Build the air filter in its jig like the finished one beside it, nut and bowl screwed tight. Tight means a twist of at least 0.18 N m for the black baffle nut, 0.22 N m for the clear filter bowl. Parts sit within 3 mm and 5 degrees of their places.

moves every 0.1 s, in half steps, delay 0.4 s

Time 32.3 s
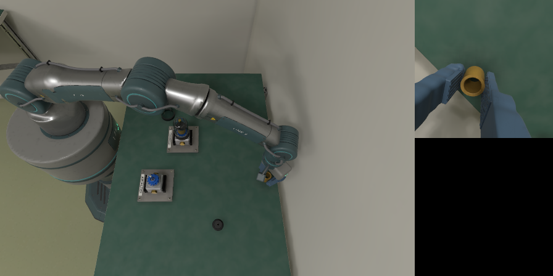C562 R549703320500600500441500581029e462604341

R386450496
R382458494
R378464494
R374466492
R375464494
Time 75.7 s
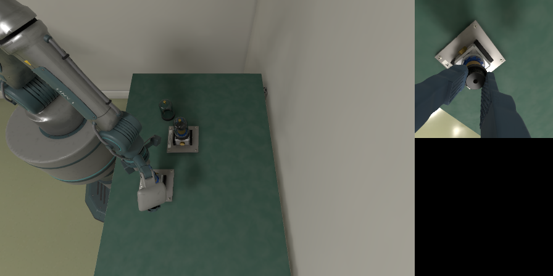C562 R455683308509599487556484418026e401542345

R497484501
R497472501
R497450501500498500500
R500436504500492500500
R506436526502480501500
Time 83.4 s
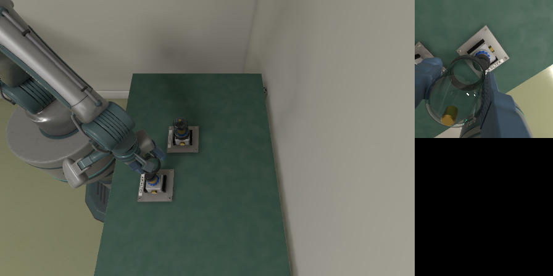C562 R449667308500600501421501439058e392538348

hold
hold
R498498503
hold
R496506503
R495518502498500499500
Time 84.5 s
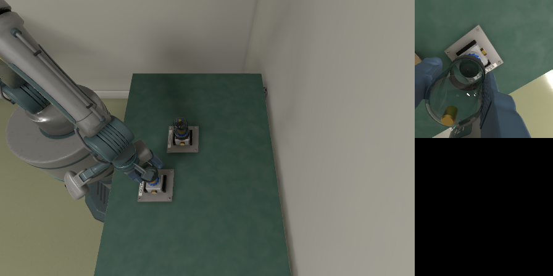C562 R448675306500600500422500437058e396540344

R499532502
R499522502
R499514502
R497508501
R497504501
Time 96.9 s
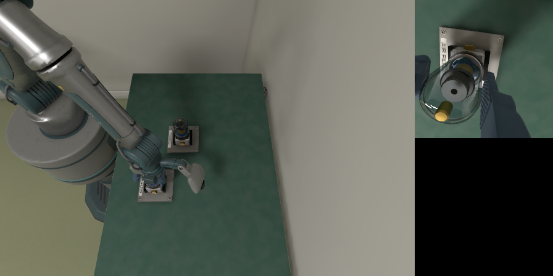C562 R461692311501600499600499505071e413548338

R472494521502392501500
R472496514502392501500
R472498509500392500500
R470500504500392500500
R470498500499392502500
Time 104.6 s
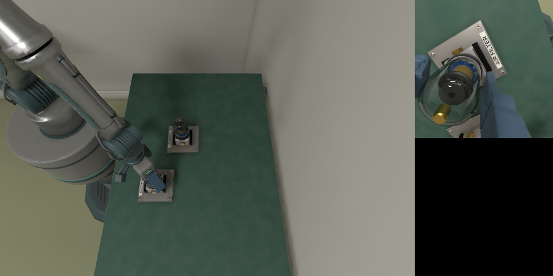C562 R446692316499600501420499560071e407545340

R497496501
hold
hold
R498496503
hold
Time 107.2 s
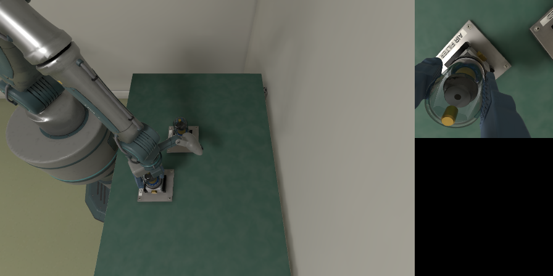C562 R459692314500600501595499531058e413548339

R478494478497604501500
R478496483498588499500
R479496488500570500500
R482496492500552500500
R482496495500540500500
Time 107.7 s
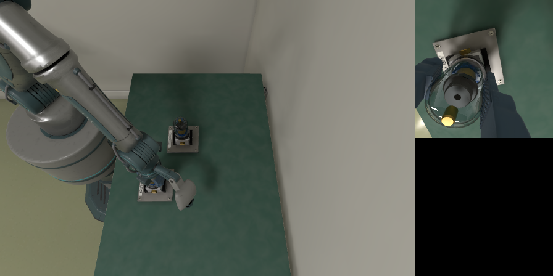C562 R458692307501600500576499435058e412549336

R486496497500528500500
R488496498500520500500
hold
R491496500501504498500
hold
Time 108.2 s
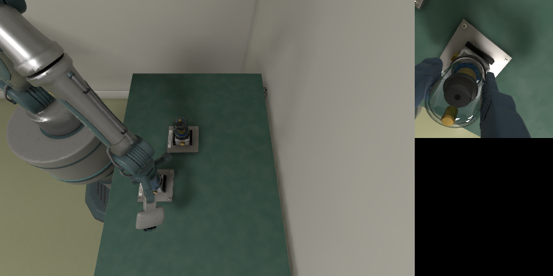C562 R455692305500600499530499404058e411548335

hold
R491496500499510497500
R488494500499522497500
R488496500499524497500
R488496500499520497500
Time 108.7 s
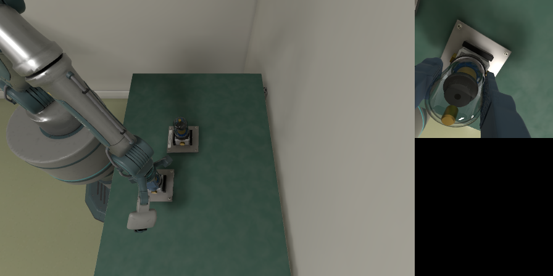C562 R455692305499600499523499403057e411548335

R490496501499514497500
hold
hold
R496496500501504498532
R494494499
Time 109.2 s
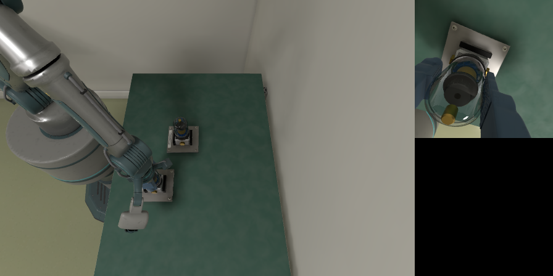C562 R453692304500600499507499400058e410548335

hold
R497494498
hold
R500494500
R498482499
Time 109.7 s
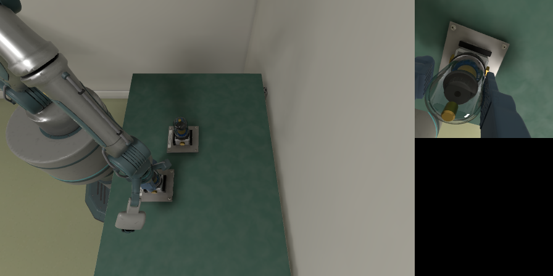C562 R453692304500600499506499400089e410548335

R498466499
R498444499
R500422500
R500400500
R497388501
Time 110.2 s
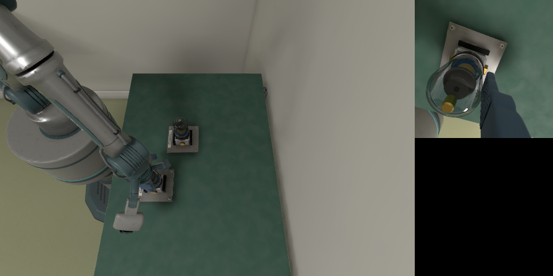C562 R453687303500600499505499400090e407546336

R495390502
R496400500
R497426501502500501500
R499452502
R499476502
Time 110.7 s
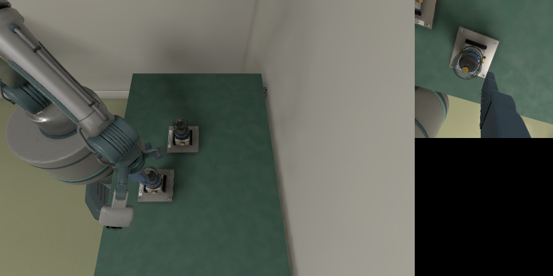C562 R453663303501600499505499400090e392538347

hold
hold
hold
hold
hold
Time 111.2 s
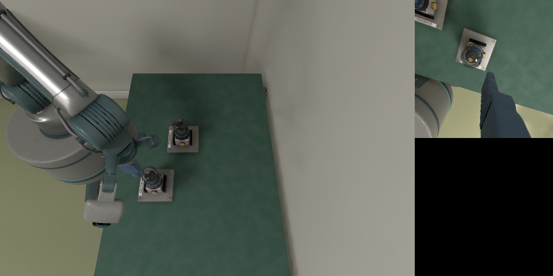C562 R453652303500600500505500400090e387537351

R498498503
hold
hold
hold
hold
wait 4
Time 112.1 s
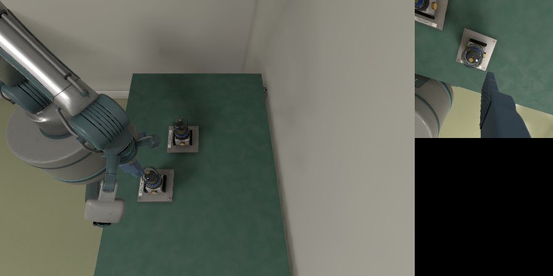C562 R453652303500600500505500400090e387537351

hold
hold
hold
hold
hold
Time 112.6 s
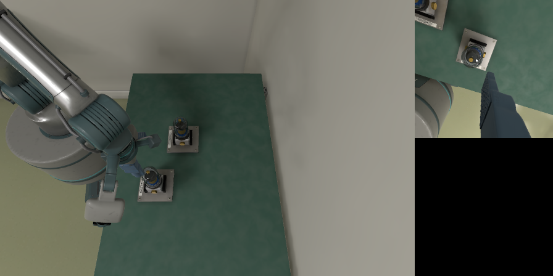C562 R453652303500600500505500400090e387537351

done
